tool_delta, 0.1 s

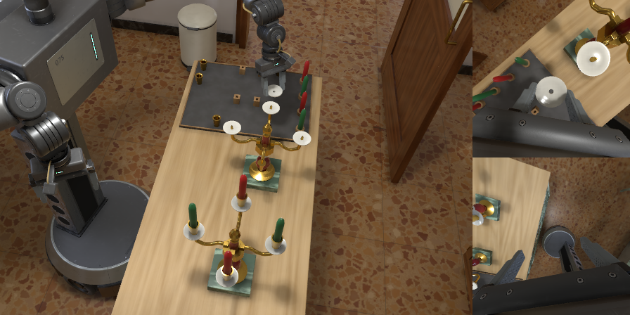R -363 960 629, 0 100 0, -94 0 -34, 110. L 173 1151 1189, 13 96 -24, -88 0 -47, 56. Base. Camera 2200, 3 79 61, 100 -4 0

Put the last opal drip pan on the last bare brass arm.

R500500500500500500500 L542525468500500500488 B500500500
